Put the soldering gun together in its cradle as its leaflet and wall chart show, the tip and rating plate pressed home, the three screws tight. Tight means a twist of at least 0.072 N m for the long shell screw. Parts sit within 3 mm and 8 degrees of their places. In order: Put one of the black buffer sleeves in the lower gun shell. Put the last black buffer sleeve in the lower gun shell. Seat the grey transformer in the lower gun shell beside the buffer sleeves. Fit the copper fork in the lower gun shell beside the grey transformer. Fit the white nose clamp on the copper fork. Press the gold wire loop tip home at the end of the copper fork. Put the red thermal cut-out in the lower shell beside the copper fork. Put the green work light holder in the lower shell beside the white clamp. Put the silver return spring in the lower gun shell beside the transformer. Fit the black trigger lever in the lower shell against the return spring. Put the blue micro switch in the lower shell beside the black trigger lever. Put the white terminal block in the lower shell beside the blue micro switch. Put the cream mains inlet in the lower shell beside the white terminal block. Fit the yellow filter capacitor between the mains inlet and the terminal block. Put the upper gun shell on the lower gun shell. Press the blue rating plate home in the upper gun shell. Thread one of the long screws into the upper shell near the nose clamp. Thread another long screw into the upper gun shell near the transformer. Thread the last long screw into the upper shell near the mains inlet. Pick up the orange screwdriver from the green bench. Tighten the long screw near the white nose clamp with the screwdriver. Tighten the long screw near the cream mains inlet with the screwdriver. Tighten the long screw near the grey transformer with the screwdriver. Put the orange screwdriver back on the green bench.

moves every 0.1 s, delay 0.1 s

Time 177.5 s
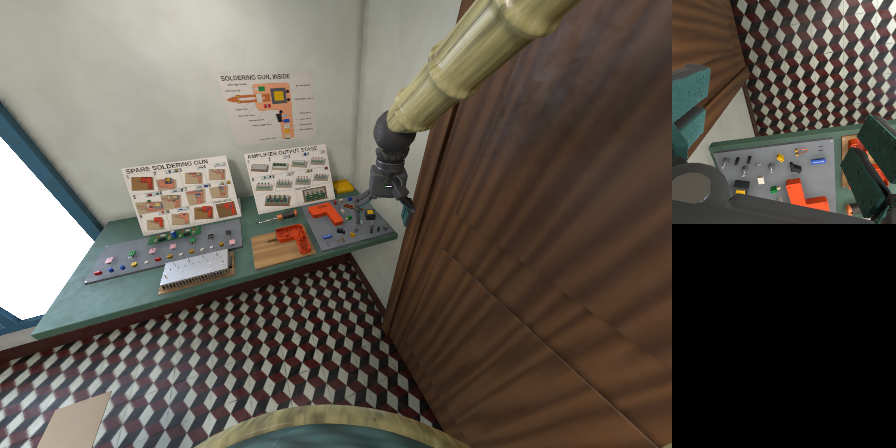C539 R529592369500600501400500507112e558461279 E504538

hold
B500500502
B500500509
B500500519
B500500528
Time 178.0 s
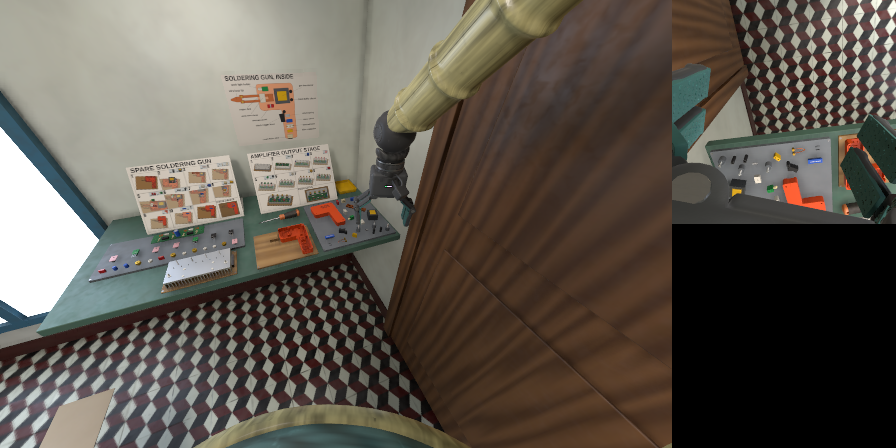C539 R529592369499600501400499507112e558461279 E504538

R498500500 B500500536
B500500544
R499500500 B500500551
B500500558
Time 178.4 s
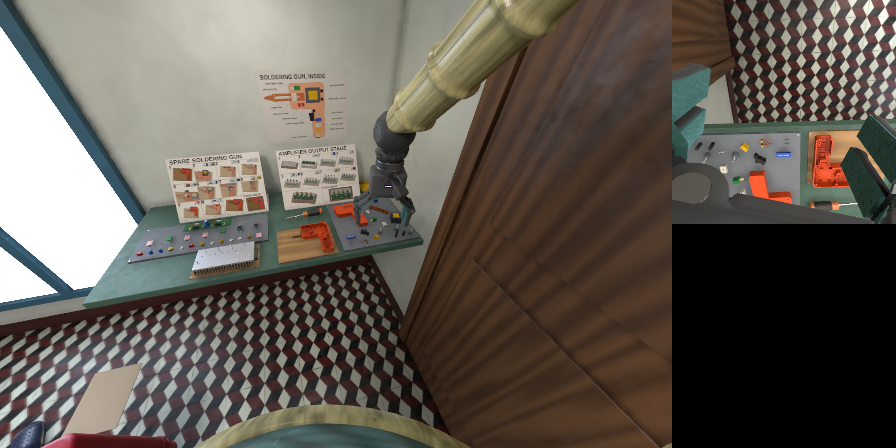C539 R528592369499600501400499507112e558461279 E504538

R499500500 B500500565
B500500570
R499499500 B500500574
B500500577
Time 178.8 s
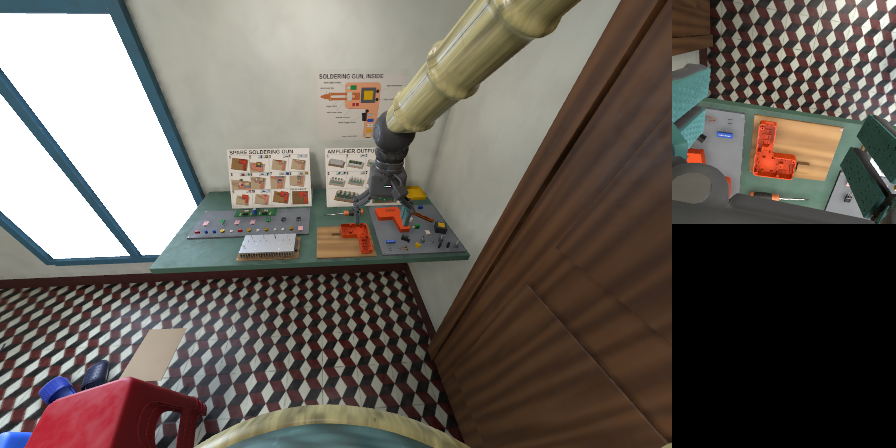C539 R528592369500600500400500507112e558461279 E504538

R499500500 B500500579
B500500581
B500500581
B500500579
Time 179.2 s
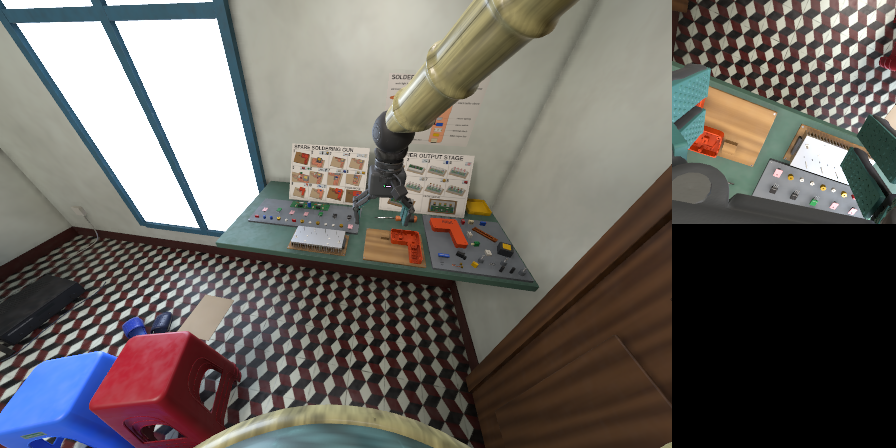C539 R528592369500600500400500507112e558461279 E504538

B500500577
B500500574
B500500570
B500500565
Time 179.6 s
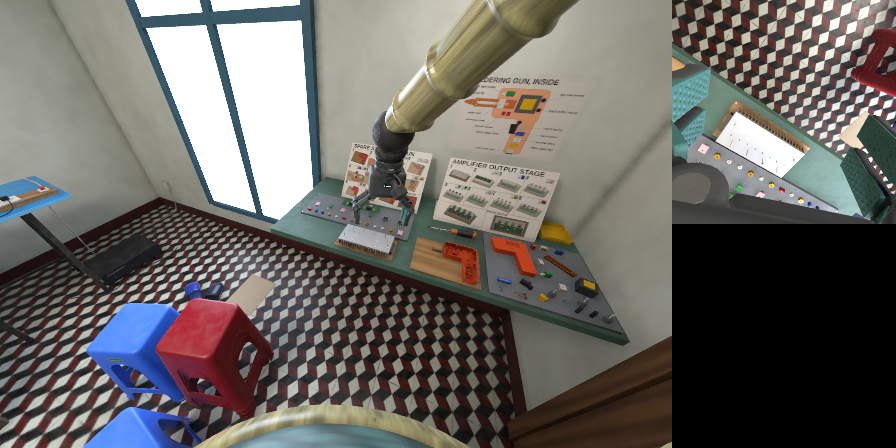C539 R528592369500600500400500507112e558461279 E504538

B500500560
B500500553
B500500545
R501500499 B500500537
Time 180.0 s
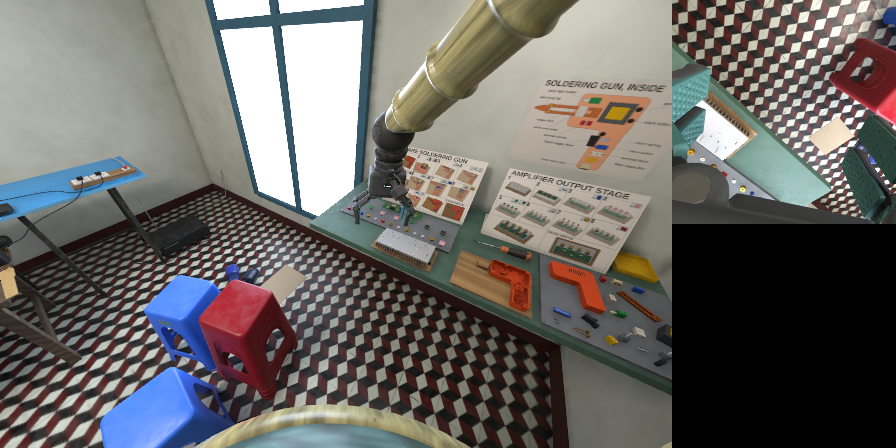C539 R528592369500600500400500507112e558461279 E504538

B500500528
R501499500 B500500519
R501499500 B500500510
B502500503
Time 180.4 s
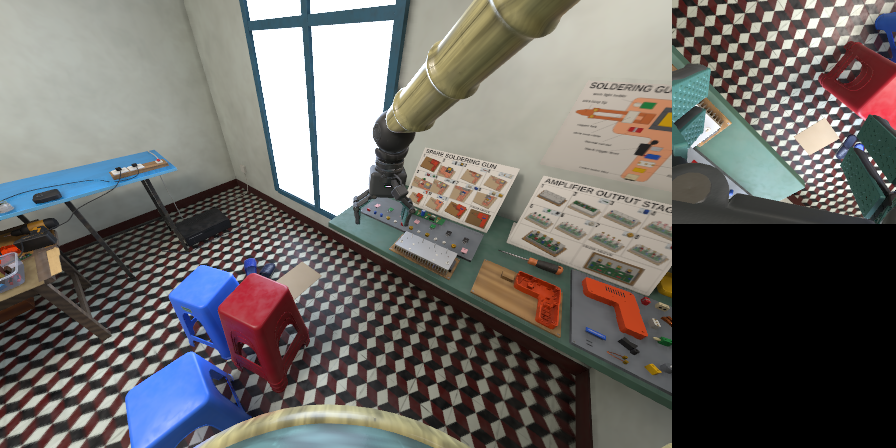C539 R528592369500600500400500507112e558461279 E504538

R501500499 B509500500
B518500499
B527500499
B535500499
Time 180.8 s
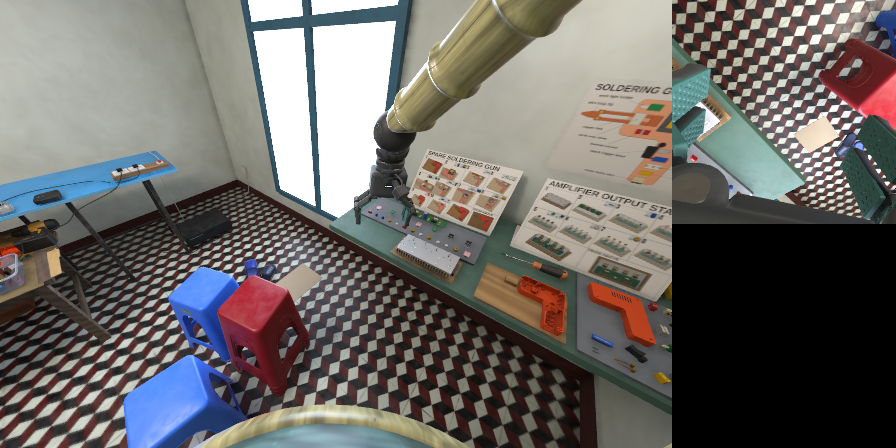C539 R529592369500600501400500507112e558461279 E504538

B543500499
B551500499
B557500500
B562500500
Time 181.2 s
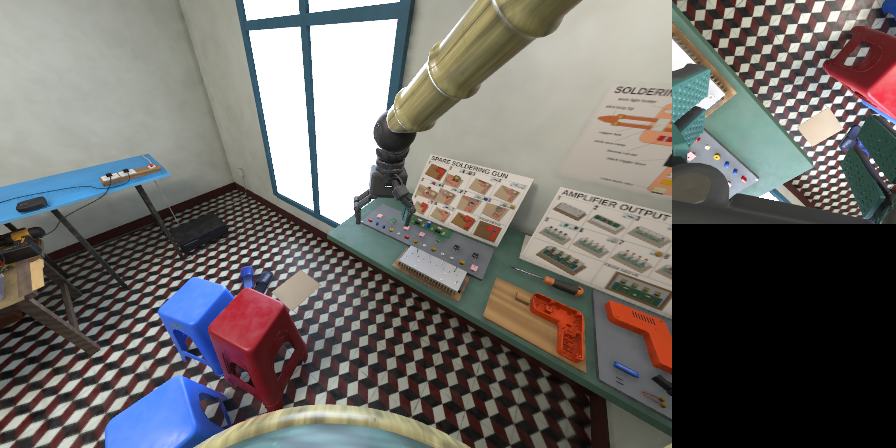C539 R529592369500600501400500507112e558461279 E504538

B565500499
B567500499
B568500500
B567500500
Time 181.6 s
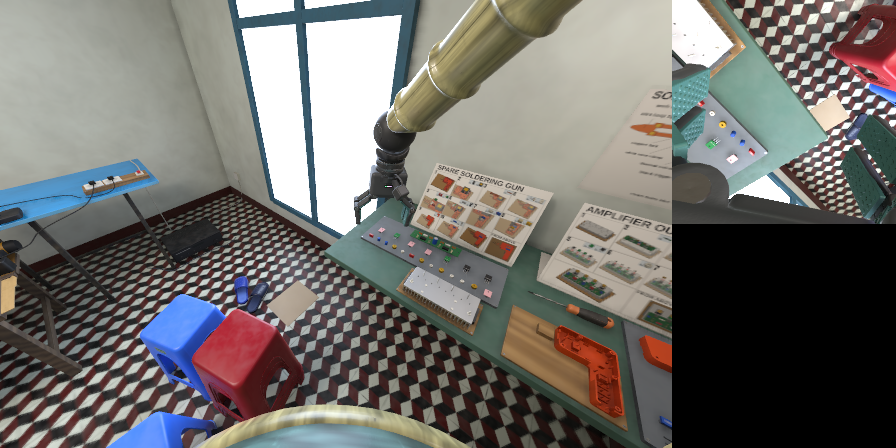C539 R529592369500600501400499507112e558461279 E504538

B565500499
B561500499
B557500500
B551500500
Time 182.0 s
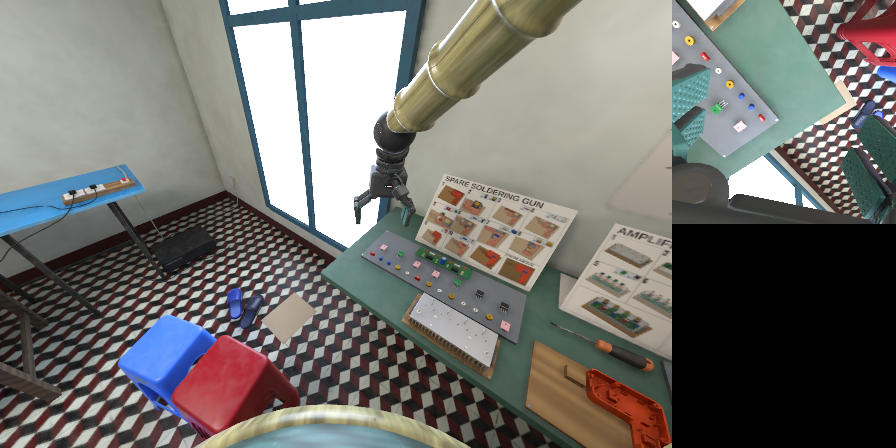C539 R529592369500600500400499507112e558461279 E504538

B544500500
B535500500
B526500500
B518500500
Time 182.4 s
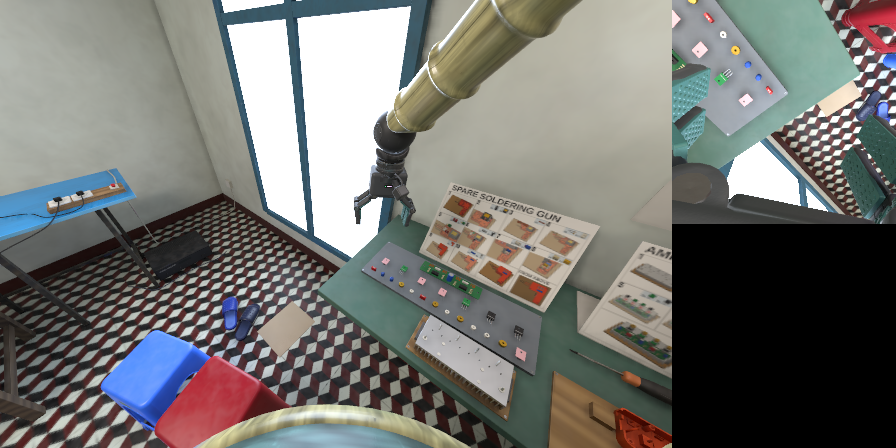C539 R529592369500600500400500507112e558461278 E504538

hold
B502500496
B500500487
B499500476
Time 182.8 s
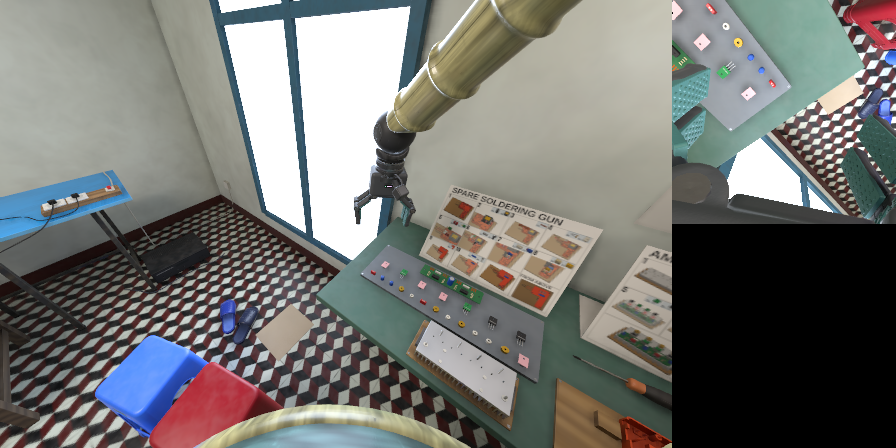C539 R529592369500600501400500507112e558461279 E504538

B499500467
R502500500 B500500457
B500500448
B499500441
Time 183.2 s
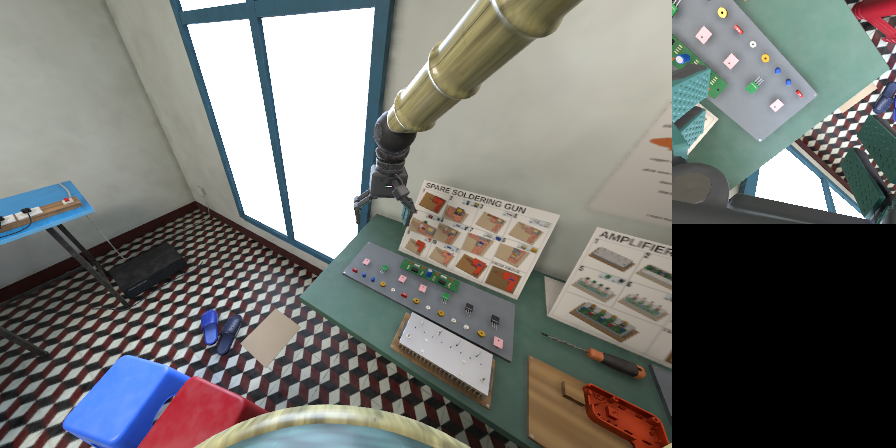C539 R529592369500600500400500507112e558461279 E504538

B500500434
R500499499 B500500428
B500500425
R501500499 B500500423
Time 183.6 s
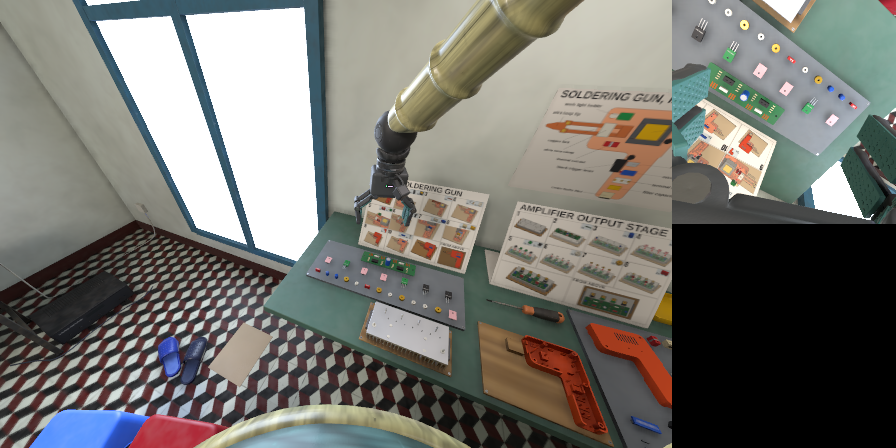C539 R529592369499600500400499507112e558461279 E504538

B500500421
B500500421
B500500424
B500500427
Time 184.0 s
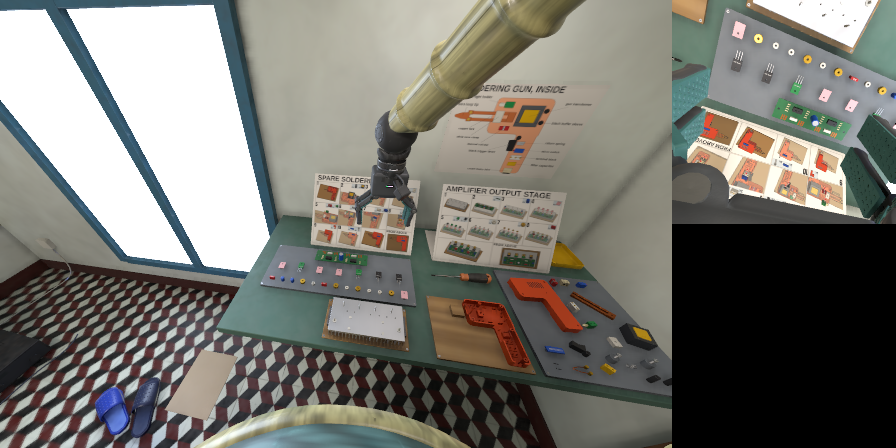C539 R529592369499600500400499507112e559461279 E504538

B500500432
B500500438
R499500500 B500500445
R498500500 B500500453
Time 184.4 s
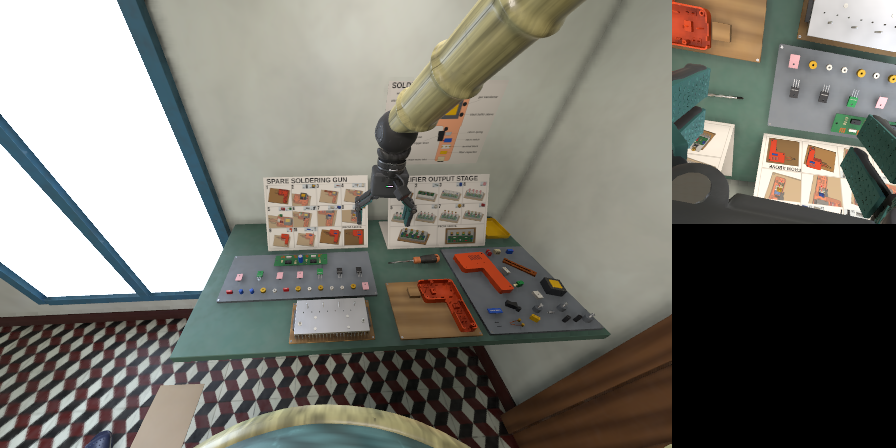C539 R529592369499600501400499507112e558461279 E504538

B500500462
B500500472
B500500483
R498500501 B500500493
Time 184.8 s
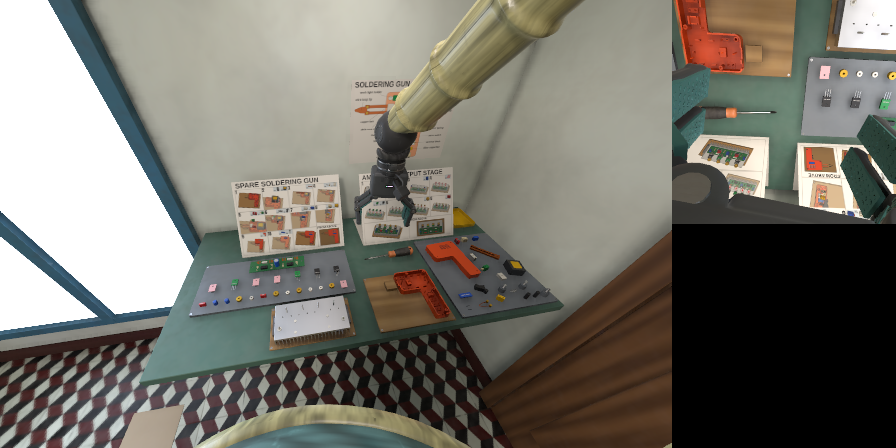C539 R529592369499600501400499507112e558461279 E504538

hold
hold
hold
R500499499
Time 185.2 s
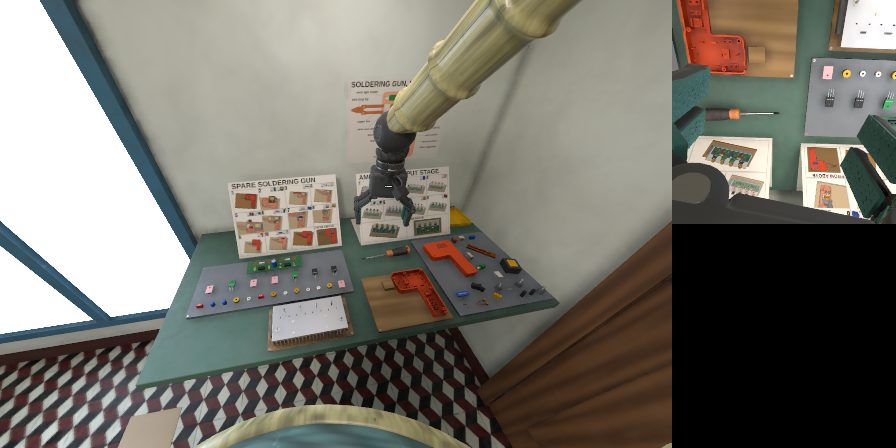C539 R529592369500600501400500507112e558461279 E504538

hold
hold
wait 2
E498501
E481506
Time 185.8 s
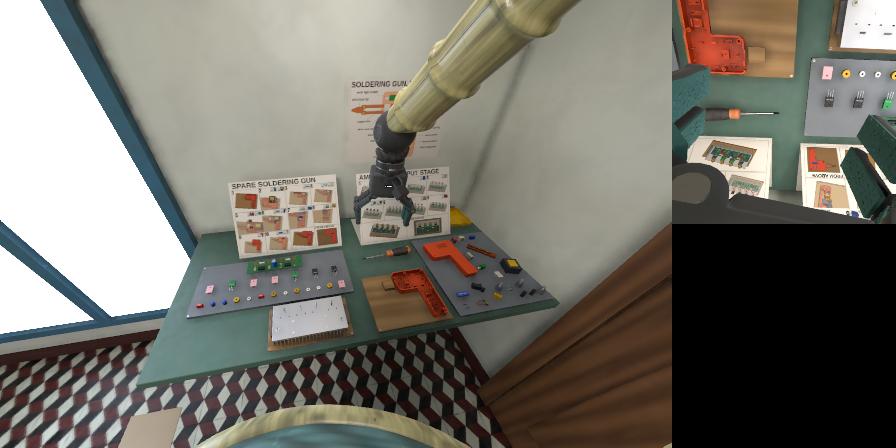C539 R528592369500600501400500507112e558461279 E504538

E452514
E421523
E403528
E404528
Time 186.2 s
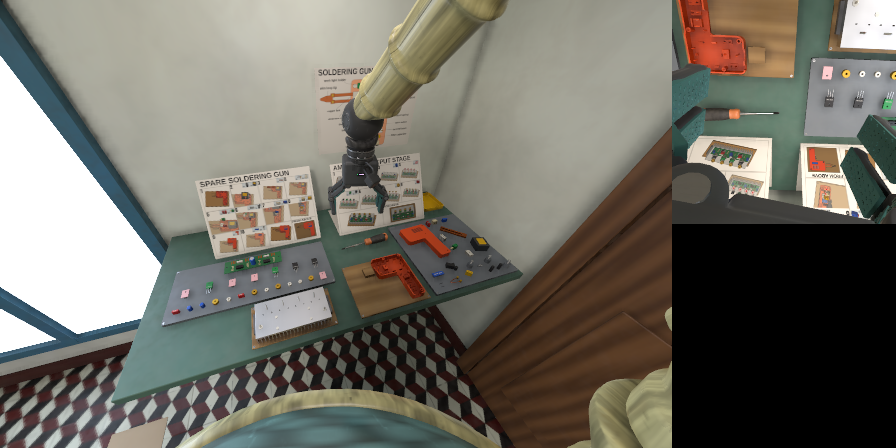C543 R496590373499600500401500485112e545459291 E492542

E426522
hold
hold
hold
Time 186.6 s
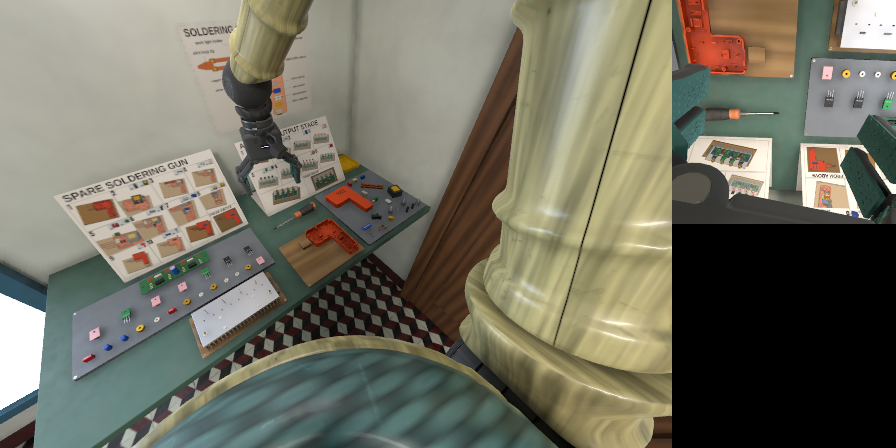C548 R453588366499600500410500456112e523457303 E474547

hold
hold
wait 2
R510500506
R522500514499500499500
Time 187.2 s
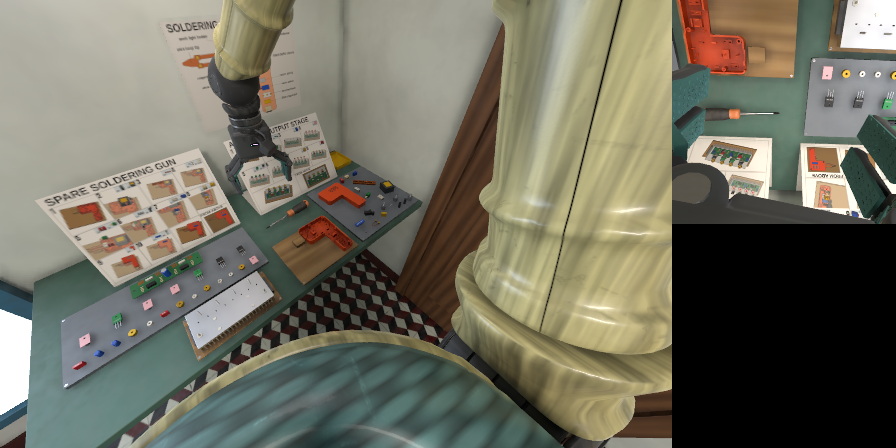C548 R451588366499600500411500455112e524457304 E473547

R534501523498501499500
R543502529497501499500
R548501532497501498500
R549501533497501498500
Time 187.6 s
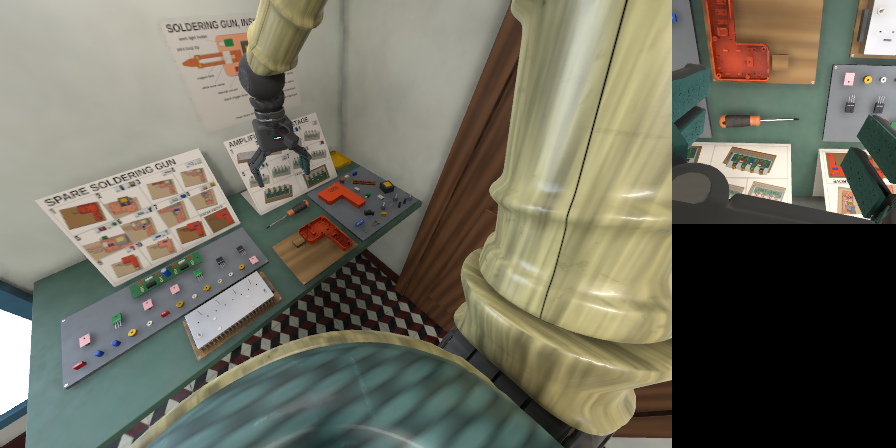C548 R467589377501600497410499456112e534458311 E473547

R549501532497500498500e531508520
R549501533497500498500
R550502533498501498500
R549502533498501498500
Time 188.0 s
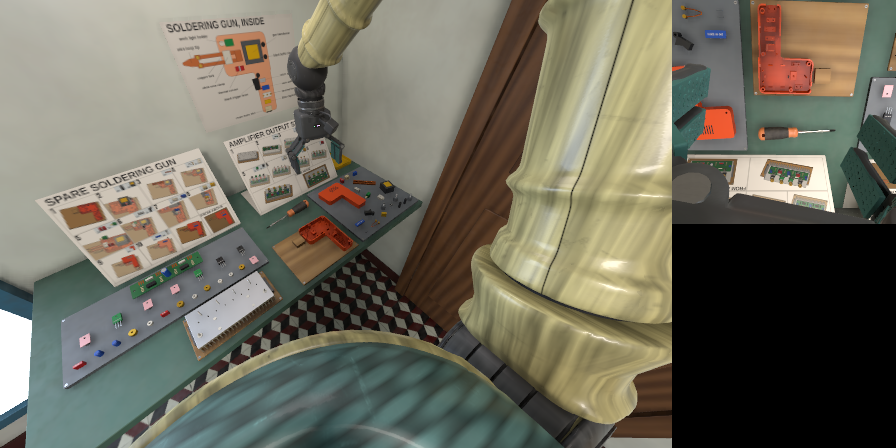C548 R489589392503600492410499457112e548462319 E473547

R549501532497501497500
R549501533497501497500e524512517
R549501533498500498500
R549501533498500498500
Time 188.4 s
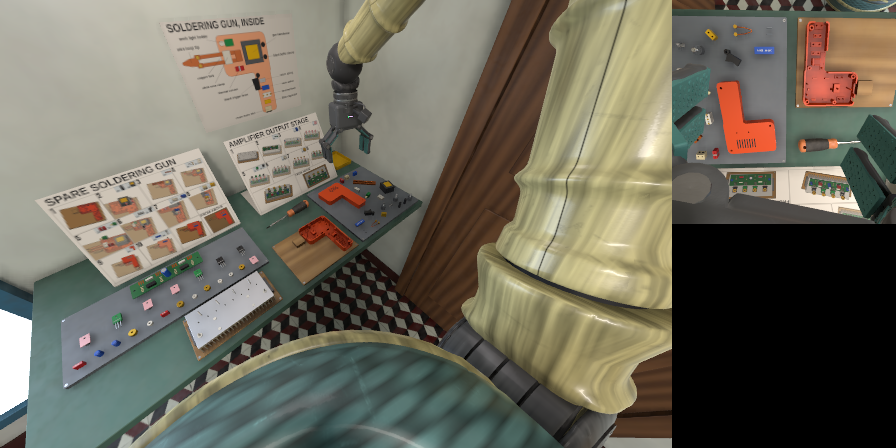C548 R511590406505599487409499458112e560468327 E473547

R549501533497501498500
R547501532497501498500
R542501528498501498500
R535501524499500498500e512513513
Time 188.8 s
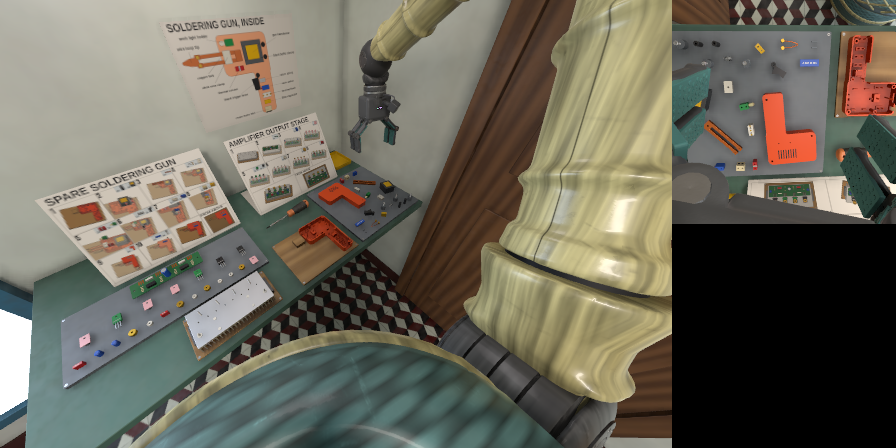C548 R532591420507598483409499459112e567474334 E473547

R525499517499500498500e510510510
R515499510
R507500505
hold
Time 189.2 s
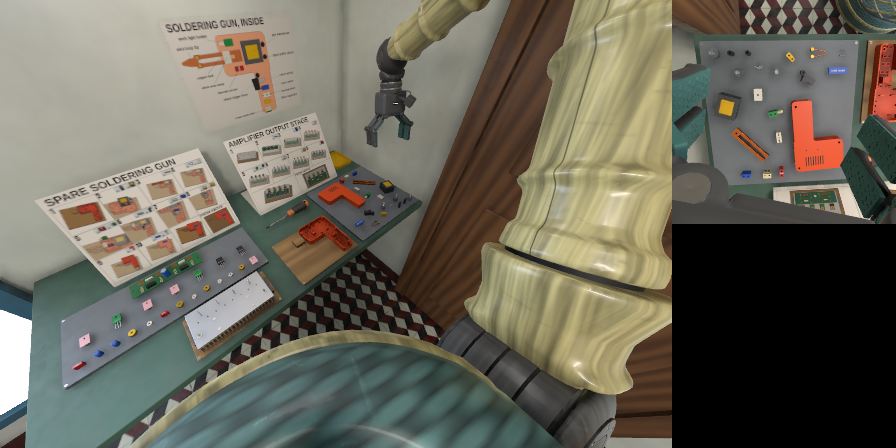C548 R542592427508598481409499459112e571478338 E473547

hold
hold
hold
hold
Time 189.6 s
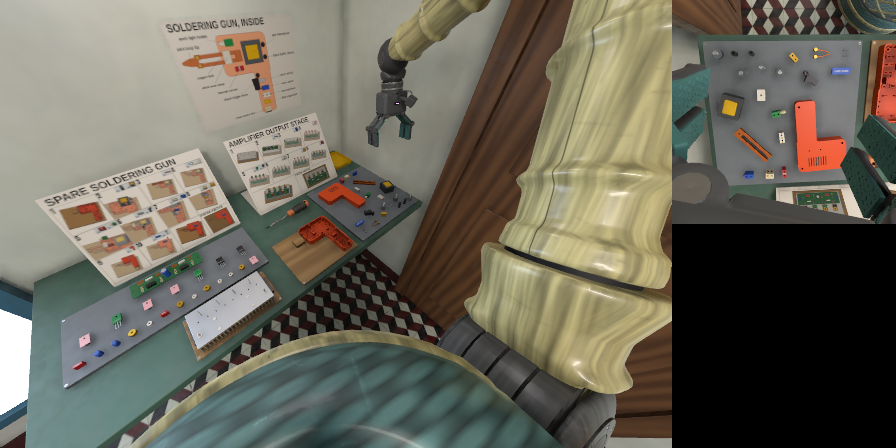C548 R543592427508598481409500459112e570478338 E473547

hold
R499499499
R499498499
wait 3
R502495499502495501460
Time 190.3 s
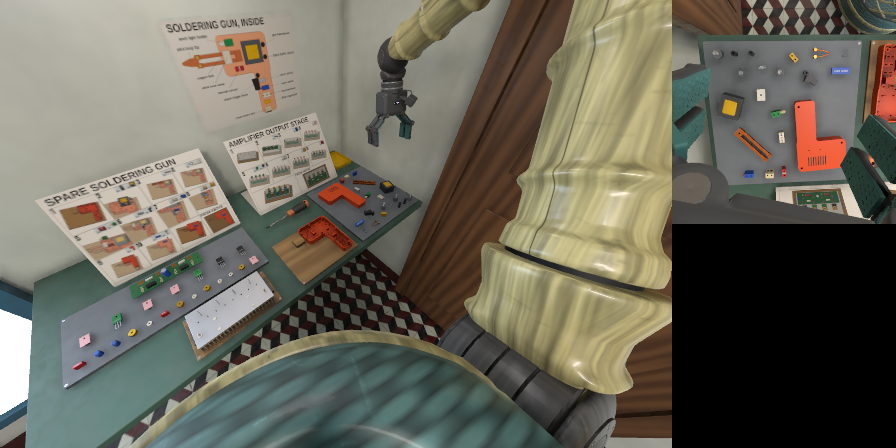C548 R542591427508598481409500459112e570477337 E473547

R505491499505489502460
R510491497509480506460
R515494497511473509460
R519498497512469511460
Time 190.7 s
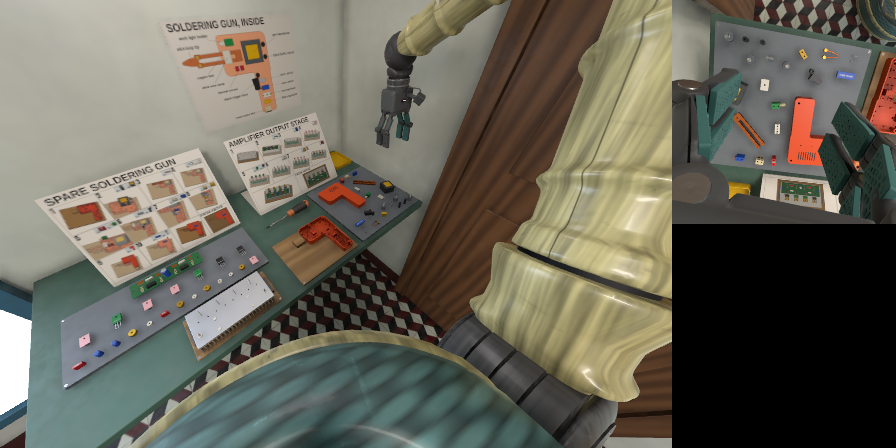C548 R547588427504600495424499435060e585476330 E473547

R519504498511469512460e573521480
R517520497508471512500e572535490
R515537498506475511500e561543500
R511549499504483508500e542540508
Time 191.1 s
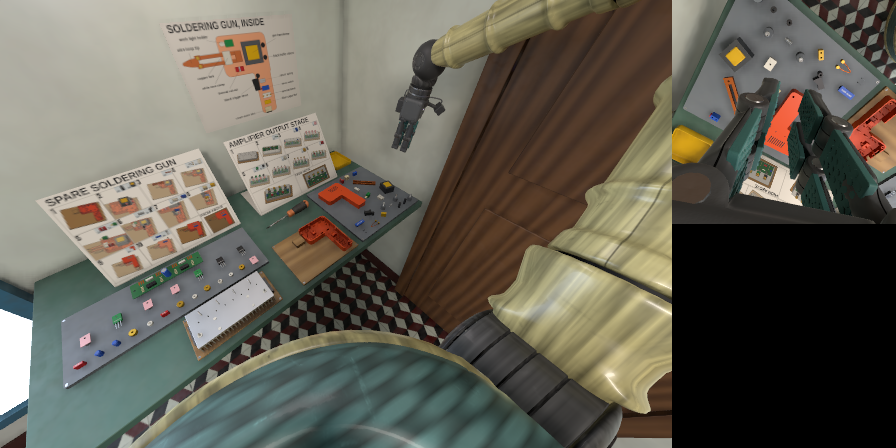C548 R554597426485599506459500409020e614489326 E473547

R506553499502491504500e524532514
R502554499501496502500
R499554499501498501500
R499554498
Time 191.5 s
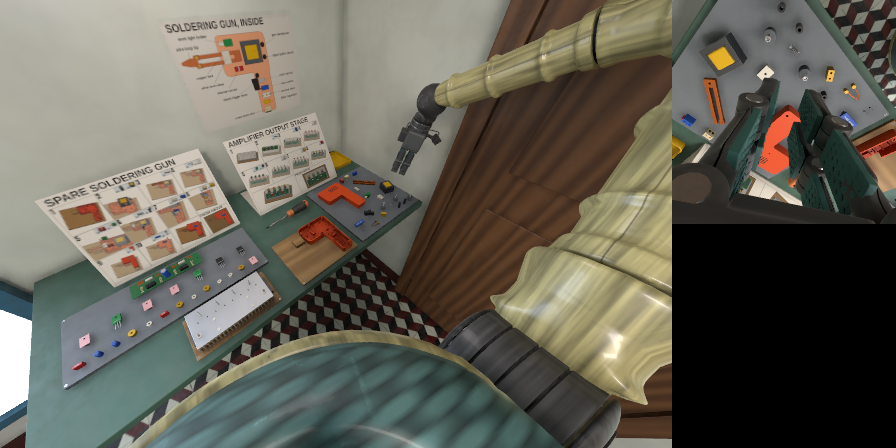C548 R556621425480598506469500405020e619502333 E473547

R499552499
R500545500e497520519
R501538500
R500526499
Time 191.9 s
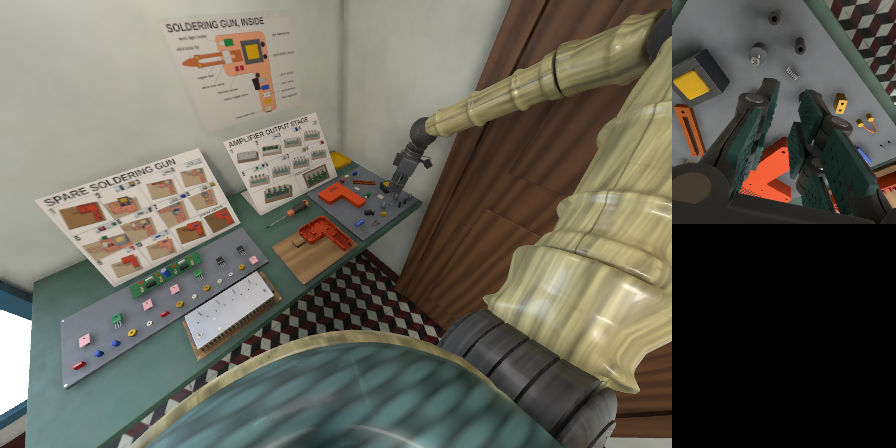C548 R556641425480598506469500405020e618510342 E473547

R499515499
R498506499
hold
R500499499
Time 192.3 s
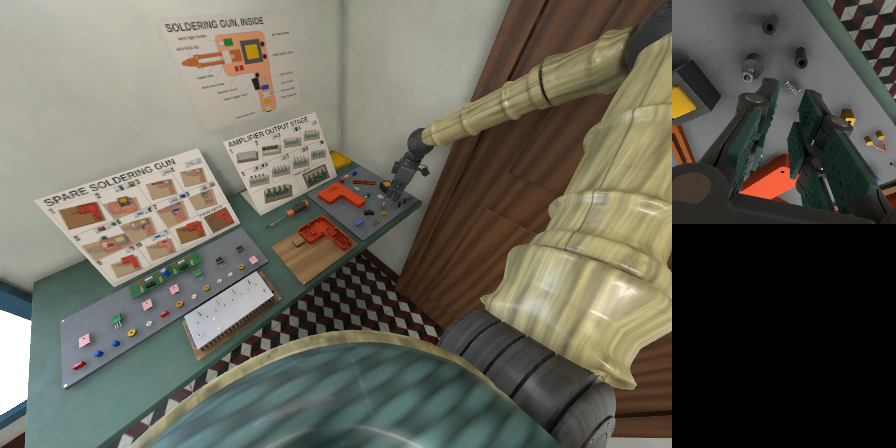C548 R556646426481598506468500405020e617512344 E473547

hold
hold
hold
R503503497
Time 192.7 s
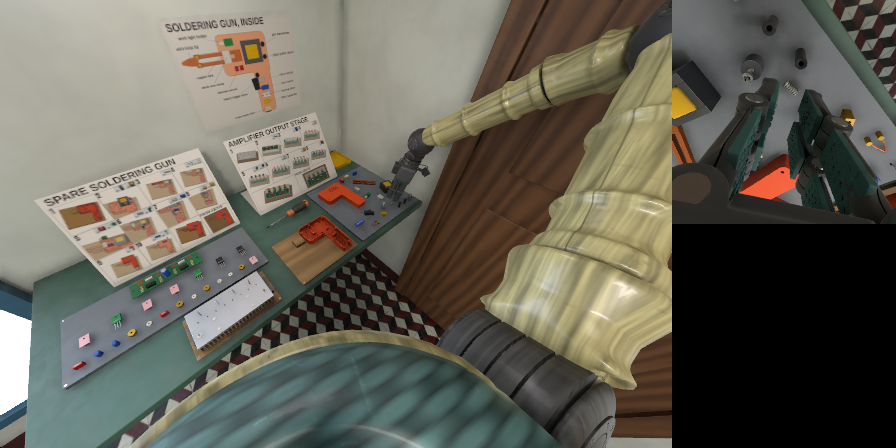C548 R557646425480598507468500405020e617512344 E473547

R507507496
R506509496
R503509498
R501509499
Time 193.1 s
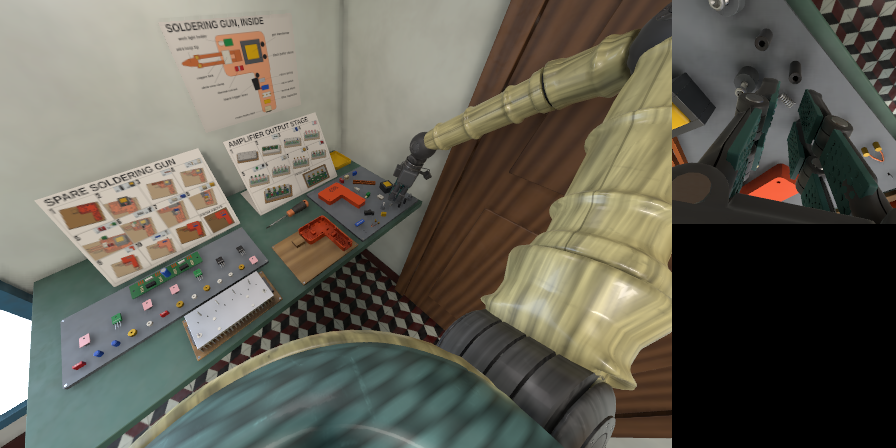C548 R559650424480598507468500405020e618513344 E473547

R500507499
R500504499
hold
hold
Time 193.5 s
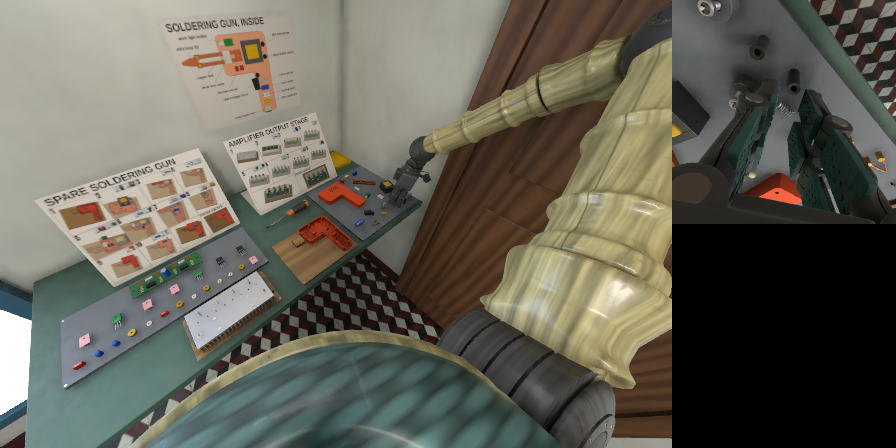C548 R559652424480598507468500405020e618514345 E473547

R499499500500500501487
hold
R500499500500500500500
hold
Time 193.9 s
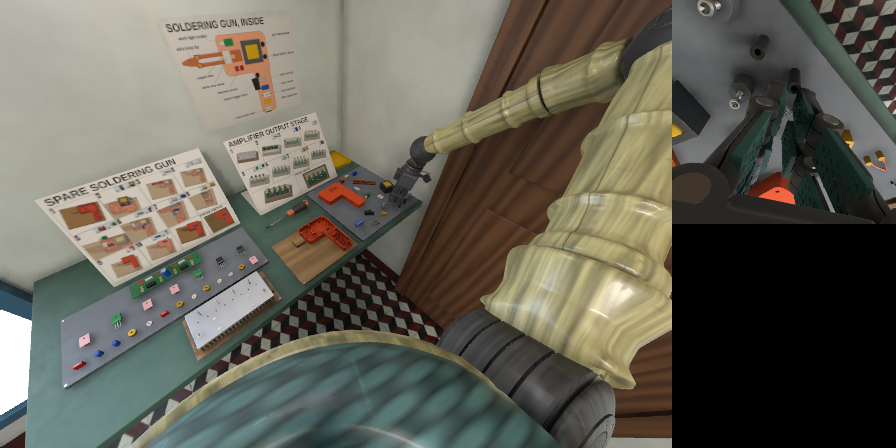C548 R559652424480598506468500405009e618515345 E473547

R499499499
R499500499500500500497
hold
hold
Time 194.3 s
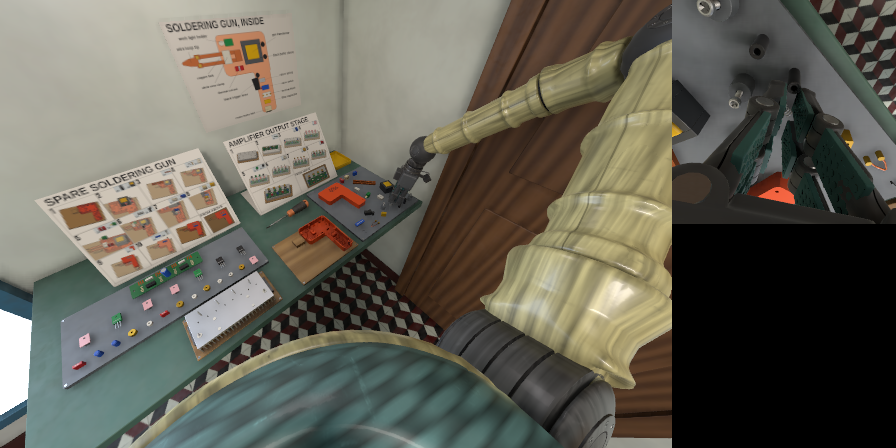C548 R559652424480598506468500405009e618515345 E473547

hold
R500490499
R499479499
R492467497500499500500e502486488
R483463494500497499500e499483488
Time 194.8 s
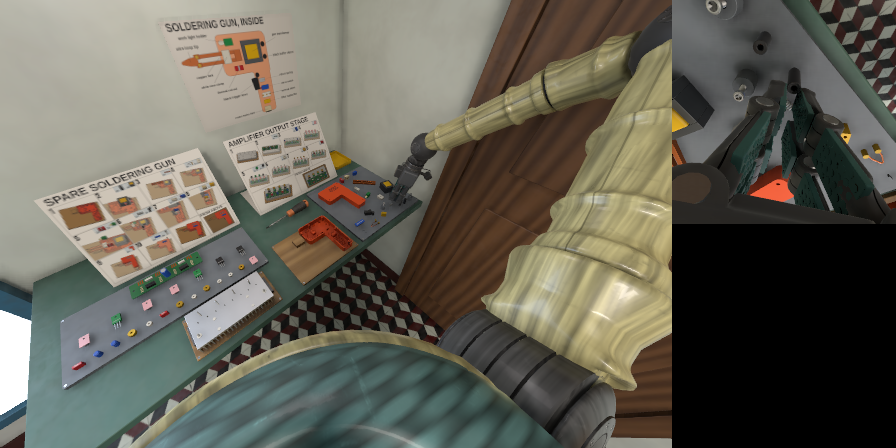C548 R558646424480598506468500405009e619511341 E473547

R467472489500494499500e489483497
R453485485499491500500e480487507
R447495484499490500500e474490513
R446499483500489500500e472492514
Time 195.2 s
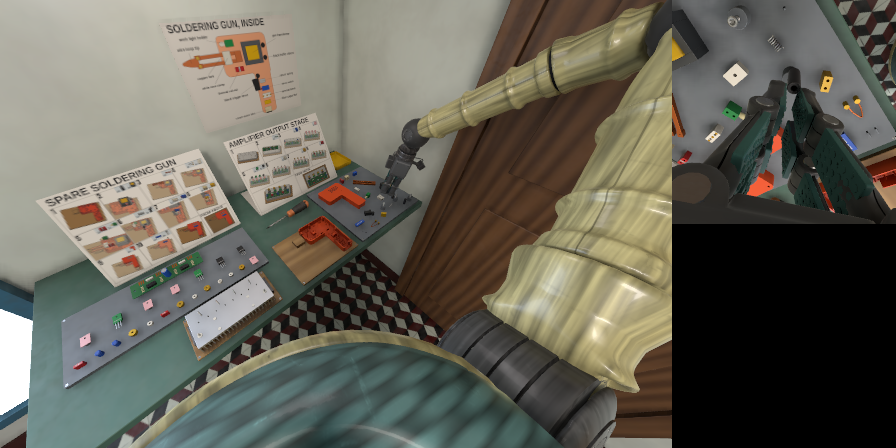C548 R543636419480598504478500402009e611505343 E473547

R446499482500489501500e472494515
R446499481500490501500e471495515
R445500482500490500500e469496516
R445501482500489500500e467497516
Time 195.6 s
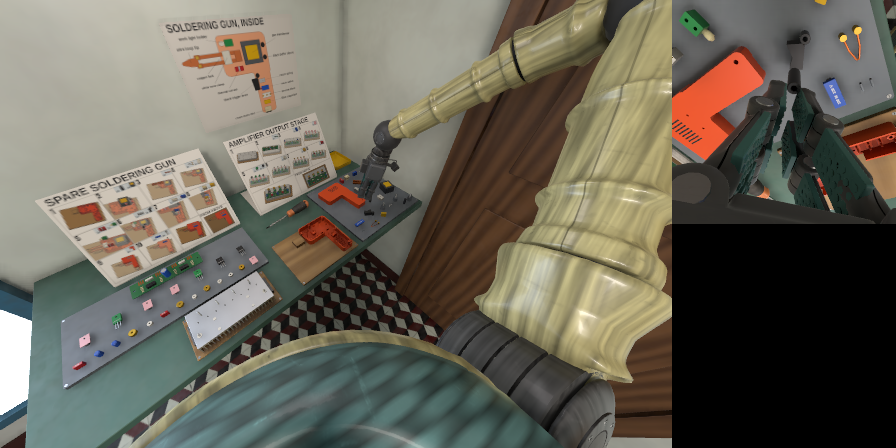C548 R519636411480598501494500400009e597501350 E473547

R446500482500489501500
R446500482500490501500
R447502482499490501500
R450506484499490501500
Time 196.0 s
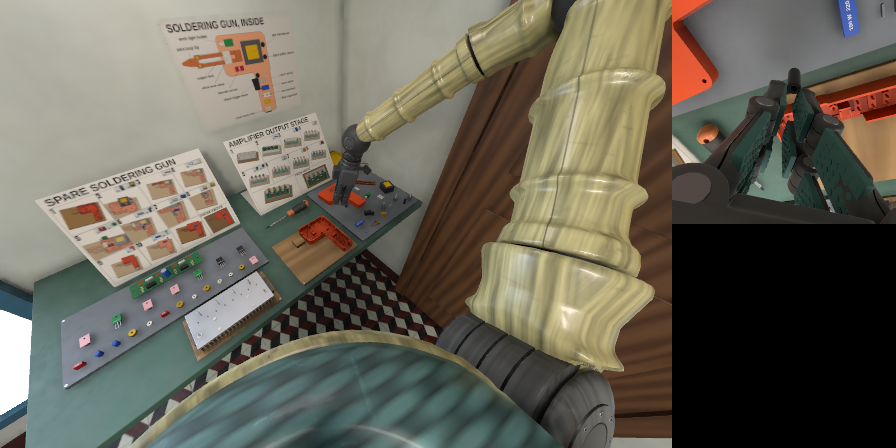C548 R496636403480598498510500401009e580500356 E473547

R462515488500493501500
R476522492500496501500
R489521496500498501500
R497516499
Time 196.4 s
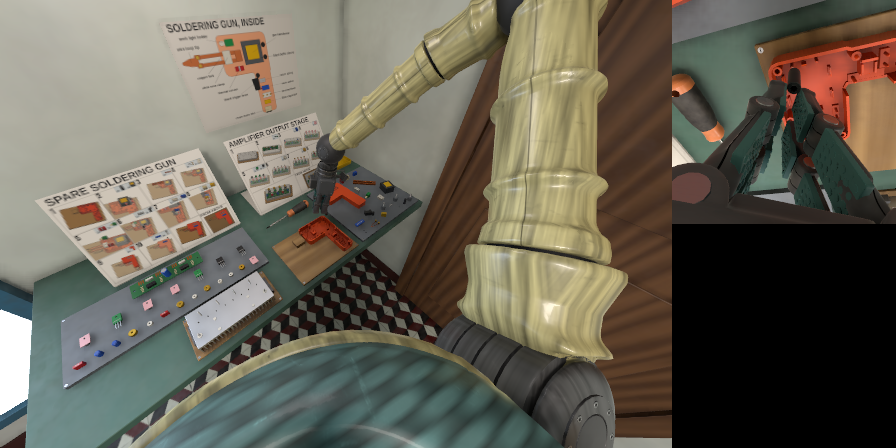C548 R481643398481598495520499402009e568503362 E473547

R500508500
hold
R500499500
hold
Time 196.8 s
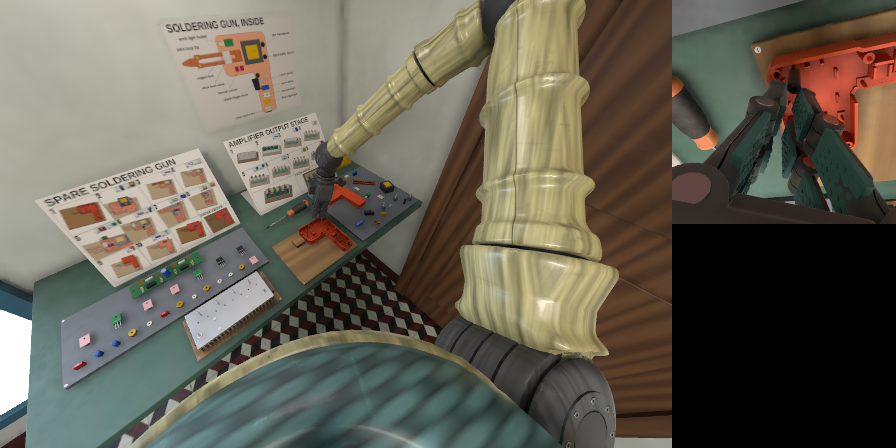C548 R481646398480598495520499402009e568504363 E473547

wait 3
R500500500
R501500500501500501500
R501502500
R500504500
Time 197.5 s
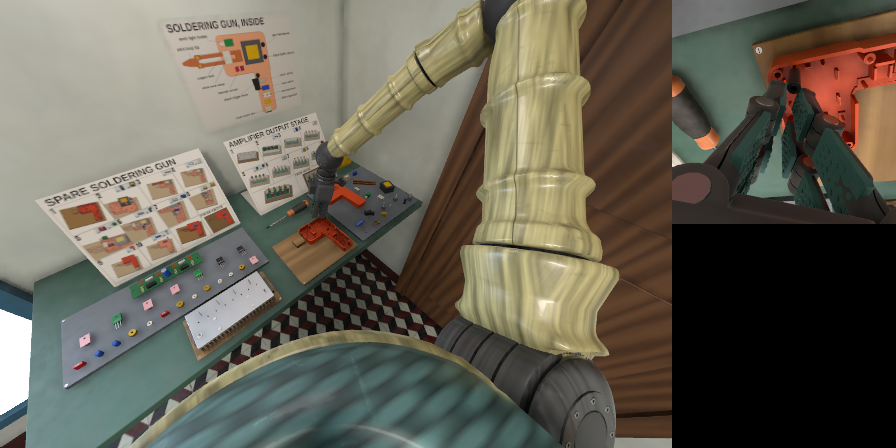C548 R481646398479598496520500402009e568504362 E473547

R499507500e499506504
R499508500
R500508500
R500508500
